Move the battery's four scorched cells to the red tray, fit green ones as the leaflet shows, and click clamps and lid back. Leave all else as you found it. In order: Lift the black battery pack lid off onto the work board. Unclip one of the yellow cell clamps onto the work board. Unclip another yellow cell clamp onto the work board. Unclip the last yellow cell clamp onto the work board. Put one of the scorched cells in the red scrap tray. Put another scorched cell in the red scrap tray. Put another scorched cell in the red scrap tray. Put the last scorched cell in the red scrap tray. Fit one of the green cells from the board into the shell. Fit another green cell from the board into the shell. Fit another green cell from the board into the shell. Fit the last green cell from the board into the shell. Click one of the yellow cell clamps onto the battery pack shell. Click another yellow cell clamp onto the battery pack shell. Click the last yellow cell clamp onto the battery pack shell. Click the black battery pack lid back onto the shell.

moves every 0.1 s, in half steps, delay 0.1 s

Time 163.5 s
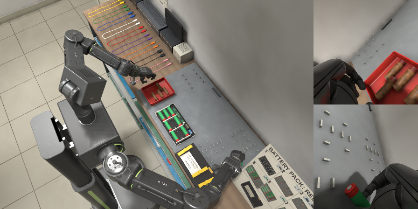C558 R570832365528596492530499595006t512526604i513553605m506537557r492533551l483533546e509752299 L464816483510599504408510462013t514479590i514443592m505464562r491466555l482468550e372751502

Rl500501499
R498486500498500500500
hold
hold
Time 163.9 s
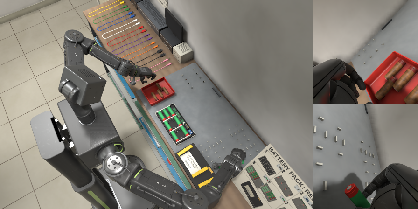C558 R570827365528596491530500595007t512526605i513553606m506537556r492534550l482534545e508751298 L464816483510599504408510462013t514479590i514443592m505464562r491466555l482468550e372751502

hold
hold
R498514498e507502512
R498532498
R498546498
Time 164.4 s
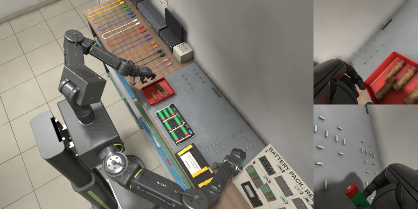C558 R570828365528596491530500595007t512526605i513553606m506537556r492534550l482534545e509750298 L464816483510599504408510462013t514479590i514443592m505464562r491466555l482468550e372751502

R498546500
R498534500
hold
hold
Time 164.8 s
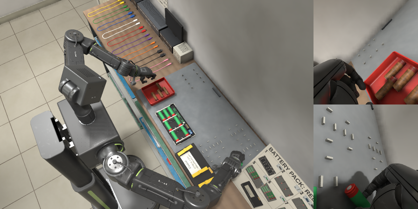C558 R571835365528596491530500595006t512526605i513553606m506537556r492534550l482534545e510753301 L464816483510599504408510462013t514479590i514443592m505464562r491466555l482468550e372750502

hold
hold
R498502498
R498506498
R498508498
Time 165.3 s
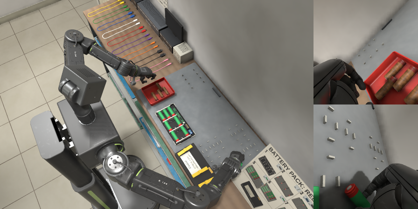C558 R570836365528596491530500595006t512526605i513553606m506537556r492534550l482534545e510753301 L464816483510599504408510462013t514479590i514443592m505464562r491466555l482468550e372750502

R498506498
R498506498t501506498
Rt501508498i501493498r500501500
Rt501509497i501492497m500500499r499501499l500501499
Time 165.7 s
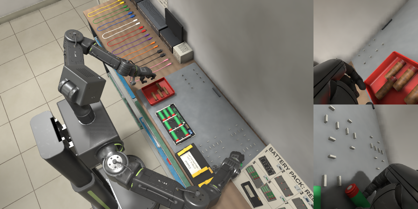C558 R570836365528595491530500595006t512526604i513552605m506537556r492534550l482534545e510754301 L463816483510599504408511462013t514479590i514443592m505464562r491466555l482468550e372750502

Rt501510497i501491497m500500498
R498502498t502511497i502490497r500501498l500501498
R498494498t502512497i502489497m500501498r500501498
R498478496
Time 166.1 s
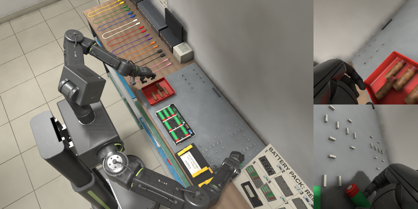C558 R570836365528595491530500595006t512526604i513552605m506537554r492536548l482535544e510754301 L463816484510599504408510462013t514479590i514443592m505464562r491466555l482468550e372750502

R498460496
R498446498t501509498i501490497
R498446500t500505499i500493498
R498460500t500504499i500495499m500499501r500500501l500500501
